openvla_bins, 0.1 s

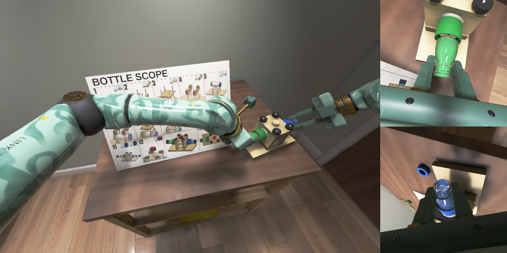R 395 -18 541, -60 35 72, 34 93 -17, 25. L 188 44 488, 60 33 73, 38 69 -62, 28. Base. Head 3 48. Camera 1222, 0 -67 -74

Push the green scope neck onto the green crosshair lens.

128 128 128 128 128 128 47 128 128 128 128 128 128 55 128 128 128 128 128
